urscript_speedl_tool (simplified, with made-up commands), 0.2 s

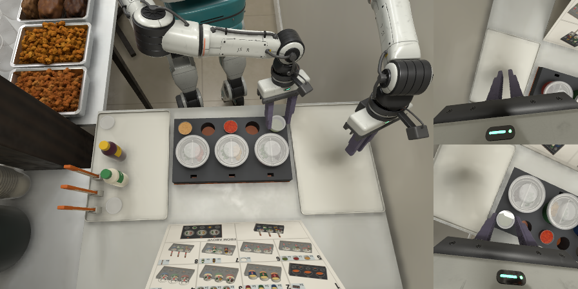R 181 710 294, 10 94 -33, -96 0 -28, 52. L 366 639 185, 11 97 -23, -90 0 -44, 16. Camera 807, -2 96 30, 100 2 0

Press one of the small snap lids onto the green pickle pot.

right: speedl(in_tool([0.000, 0.000, 0.000, 0.00, 0.00, 0.00]), a=5)
right: rq_move(161)
left: speedl(in_tool([0.000, 0.000, 0.000, 0.00, 0.00, 0.00]), a=5)
left: rq_move(223)
